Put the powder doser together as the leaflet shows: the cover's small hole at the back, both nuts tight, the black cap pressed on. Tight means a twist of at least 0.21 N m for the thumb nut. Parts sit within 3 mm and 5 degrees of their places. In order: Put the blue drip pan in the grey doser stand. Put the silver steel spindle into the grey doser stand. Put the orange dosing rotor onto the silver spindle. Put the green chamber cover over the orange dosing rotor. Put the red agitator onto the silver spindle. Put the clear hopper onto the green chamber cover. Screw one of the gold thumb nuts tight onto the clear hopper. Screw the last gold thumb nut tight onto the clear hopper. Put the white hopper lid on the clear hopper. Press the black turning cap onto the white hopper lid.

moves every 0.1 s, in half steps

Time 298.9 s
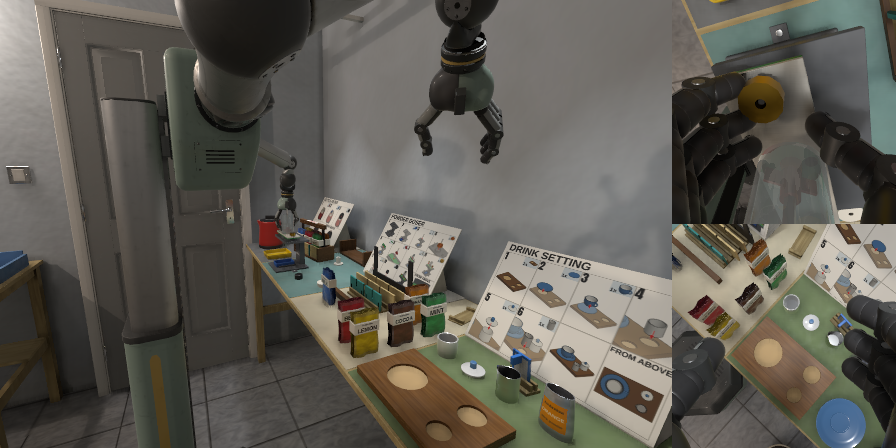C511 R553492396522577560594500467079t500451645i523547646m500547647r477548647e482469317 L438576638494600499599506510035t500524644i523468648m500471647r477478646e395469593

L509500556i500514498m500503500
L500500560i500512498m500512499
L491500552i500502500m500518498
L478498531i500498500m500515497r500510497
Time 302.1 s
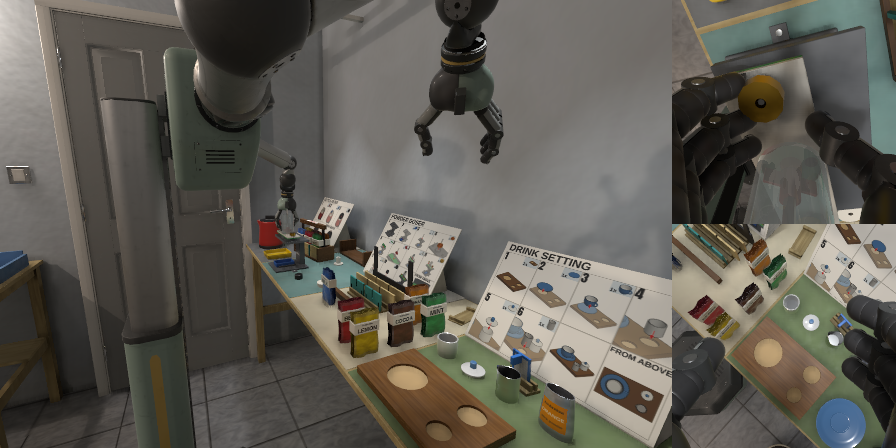C511 R553492396522577560594500467079t500451645i523547646m500547647r477548647e482469317 L438576638494600499599506511035t500524645i523468648m500471648r477478646e395470593

L507498557i500514498e550498503
L501500562i500512498m500512498e550504503
L492498553i500502500m500517497e536506501
L477498529i500498500m500515496r500510498
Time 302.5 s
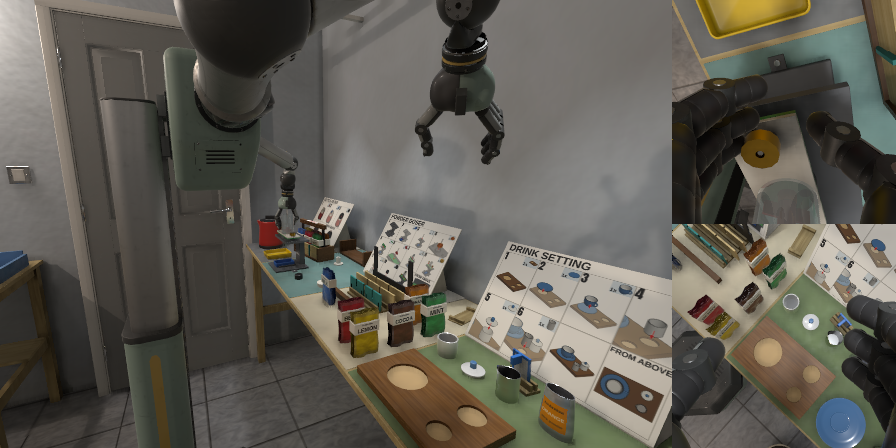C511 R554492396522577560594500467079t500451645i523547646m500547647r477548647e482469317 L437576648495600499599505510030t500524645i523481646m500476647r477466648e404471594

L464498495m500503499r500514497
L463496473i500498500m500498501r500513498
L471494464r500505499
L485494459r500499501
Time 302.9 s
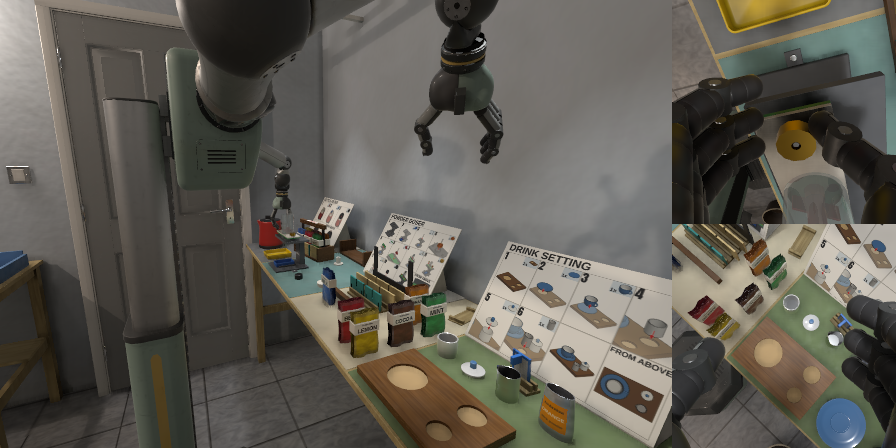C511 R553492396522577560594500467079t500451645i523547646m500547647r477548647e481469317 L431576644496600500599504510031t500527645i523478646m500479647r477481646e393470593

L498498460r500497501
L502500456t500495499m500499500
L506500458t500493498
L524500472t500492498
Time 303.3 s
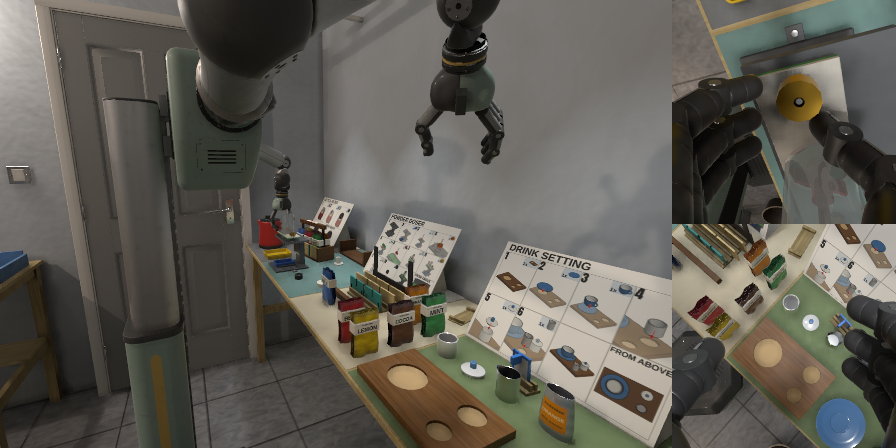C511 R554492396521577560594500467079t500451645i523547646m500547647r477548647e481469317 L433576635496600500599504510030t500525645i523478646m500478647r477478647e387469592

L542500489t500497499
L539502513t500500501
L531502532t500501501
L519500546i500509499
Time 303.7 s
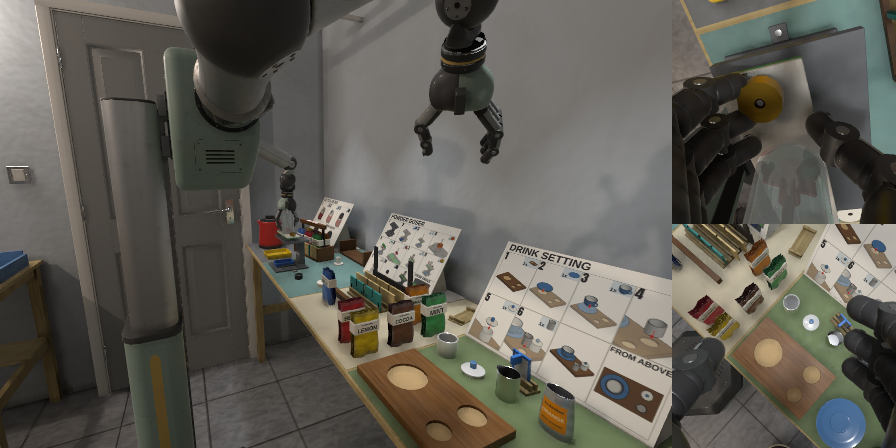C511 R553492396522577560594500467079t500451645i523547646m500547647r477548647e482469317 L438576638495600498599506510036t500524645i523469648m500470648r477478647e395470593

L507498557i500512498
L500498560i500510498m500513498
L489500553i500503500m500518497
L478498531i500499501m500516497r500510498
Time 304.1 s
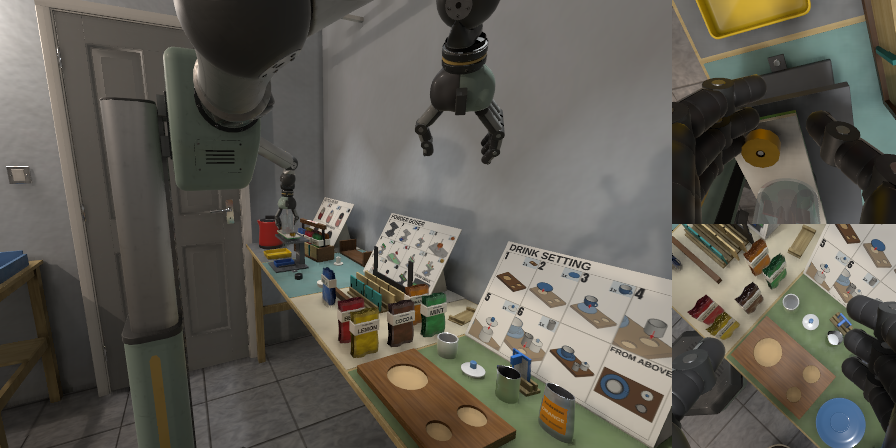C511 R554492396522577560594500467079t500451645i523547646m500547647r477548647e482469317 L437576648495600499599505510028t500524645i523480646m500478646r477468648e404472594

L466498498m500504499r500514497
L471496487i500498500m500498500r500512497
Lm500496501r500505499
Lr500500501
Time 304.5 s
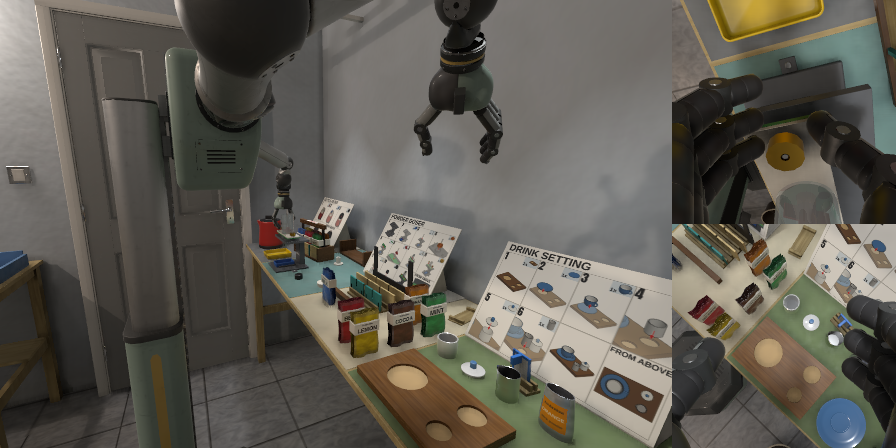C511 R553492396522577560594500467079t500451645i523547646m500547647r477548647e481469317 L432576647496600499599504509028t500524645i523478647m500479646r477480646e397471594

Lr500497501
hold
L498500497
L489498486
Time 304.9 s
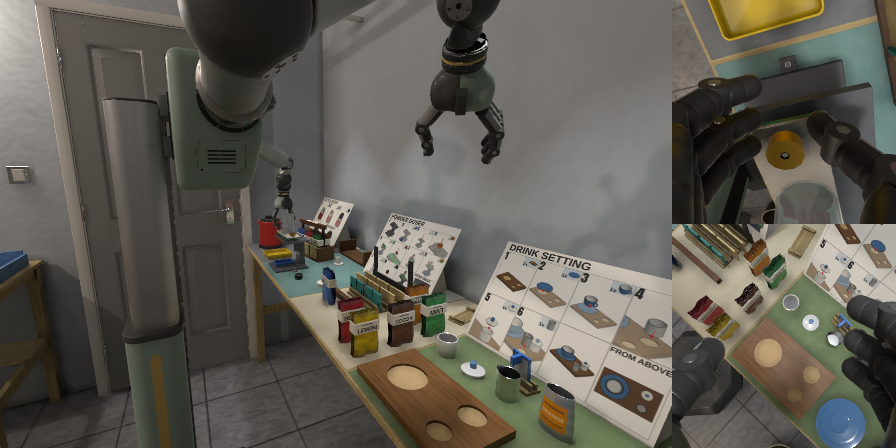C511 R554492396521577560594500467079t500451645i523547646m500547647r477548647e481469317 L432576647496600499599504509029t500524645i523477647m500478647r477478647e397471593

L483496470
L487496462
L496498461
L501500454t500496499
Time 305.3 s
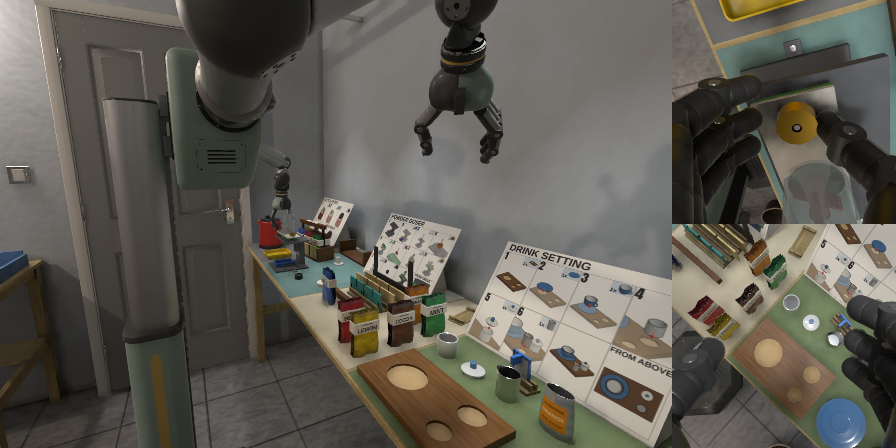C511 R554492396522577560594500467079t500451645i523547646m500547647r477548647e481469317 L432576640496600500599504510034t500530646i523477647m500478647r477478647e389470593

L507500455t500493498
L525500469t500493498
L542500489t500497499
L539502513t500499500
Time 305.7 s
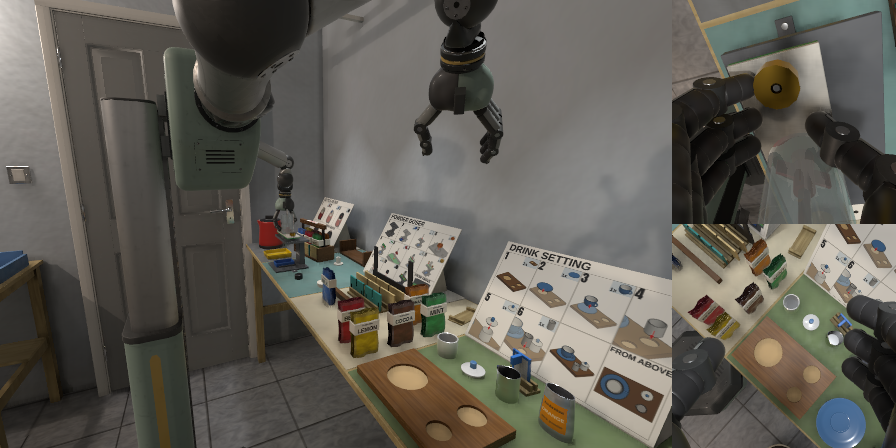C511 R553492396522577560594500467079t500451645i523547646m500547647r477548647e481469317 L437576635495600499599505510028t500523645i523471648m500478647r477478647e390470593

L529502533t500501500e552500506
L517500547i500510498e552500506
L506498558i500513498e548504504
L501498562i500511498m500511498e546506501
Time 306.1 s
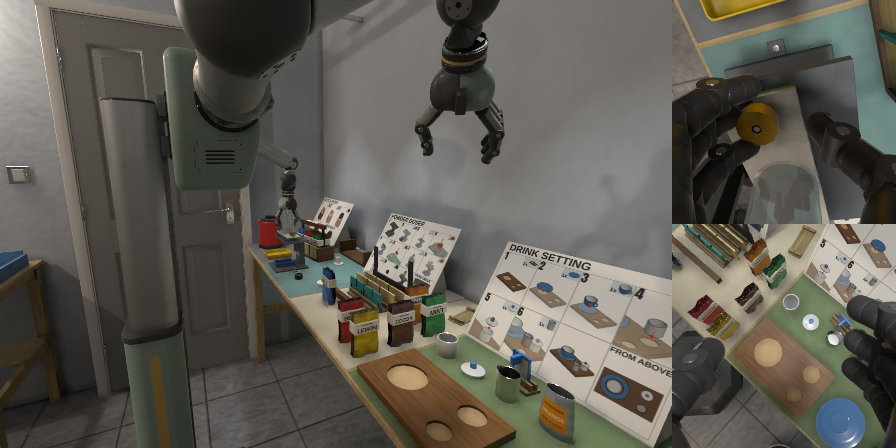C511 R554492396522577561594500467079t500451645i523547646m500547647r477548647e482469317 L438576643495600498599506510041t500524644i523478646m500465649r477473647e400470594

L491500552i500503500m500517497
L478498531i500499500m500515496r500510498
L464498495m500503499r500515497
L463496473m500498500r500513497
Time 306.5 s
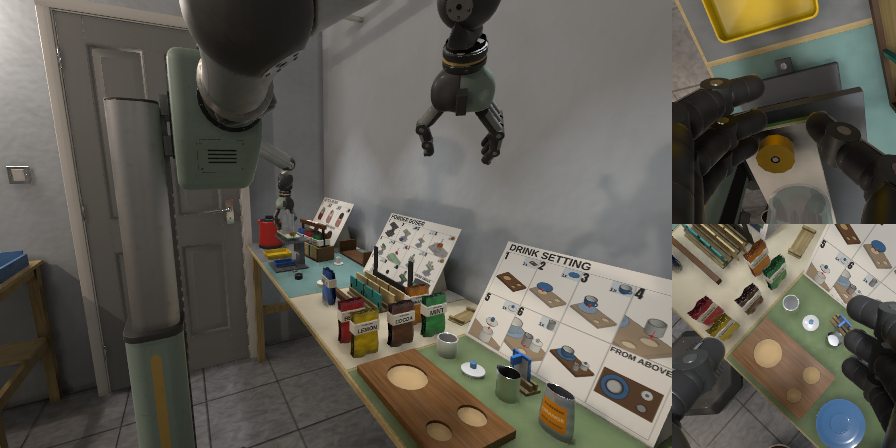C511 R554492397521577560594500467079t500451645i523547646m500547647r477548647e481469317 L433576647495600499599505509026t500524644i523478646m500481645r477478646e400470594

L471494461m500496501r500505499
L484496457t500499500r500499500
L499498461r500497501
L501500457r500497501
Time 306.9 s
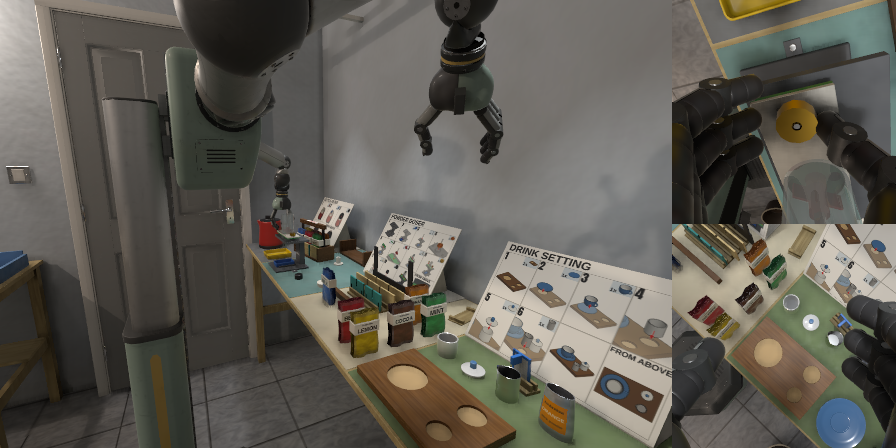C511 R554492396522577560594500467079t500451645i523547646m500547647r477548647e481469317 L432576639496600500599504509034t500529646i523478646m500478646r477479646e390469593

L506500458t500493499
L524500472t500493498
L542500489t500497499
L541500512
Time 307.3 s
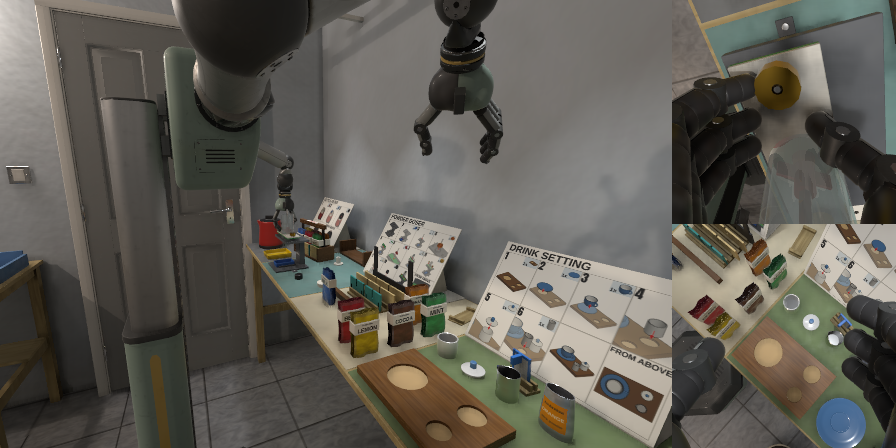C511 R553492396522577560594500467079t500451645i523547646m500547647r477548647e481469317 L437576635495600499599505510028t500523644i523472647m500478646r477478646e391469593

L531500532t500501500
L519500546i500509498
L507498557t500501501i500513498m500503500
L499500563i500513498m500512499
